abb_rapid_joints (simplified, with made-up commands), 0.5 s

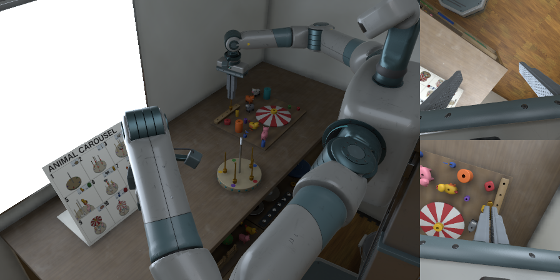R joints 73 51 -78 83 -101 87 -56, 662 -405 895, 1 -1 -100, 100 -4 1, 4. L joints 106 86 -79 125 107 -111 75, 384 480 1154, 0 0 -100, -55 83 0, 128. Torso joints 747. Base. Camera 19 877 1818, 39 -67 -63, -86 -50 -1
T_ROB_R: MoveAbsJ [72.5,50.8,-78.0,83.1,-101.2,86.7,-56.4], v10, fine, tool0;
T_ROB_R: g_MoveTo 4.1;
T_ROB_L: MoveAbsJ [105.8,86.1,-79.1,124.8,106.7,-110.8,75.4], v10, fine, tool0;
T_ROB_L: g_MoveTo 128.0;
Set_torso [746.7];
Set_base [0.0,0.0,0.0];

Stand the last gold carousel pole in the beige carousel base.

T_ROB_R: MoveAbsJ [72.3,44.1,-80.0,101.5,-103.0,89.9,-31.5], v400, fine, tool0;
T_ROB_R: g_MoveTo 0.0;
T_ROB_L: MoveAbsJ [105.9,86.1,-79.0,124.8,106.8,-110.9,75.4], v10, fine, tool0;
